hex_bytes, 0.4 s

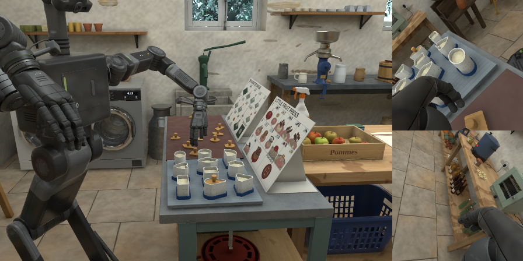R -279 224 629, 0 100 0, 89 0 -45, 96, tips 15 -12 123, 21 106 124, 4 106 125, -13 107 122, -28 104 102. L -3 513 1377, 0 100 0, 11 0 99, 32, tips 15 -23 124, 24 -70 125, 7 -70 125, -10 -40 66, -22 -39 60. Base. Camera 587, 0 32 95, 100 0 0

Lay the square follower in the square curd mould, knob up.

8008008008008008000008008008008008008008008008008008008008008008008128238BD800800800AA6800800800800800800800800800800800800800800800800800800
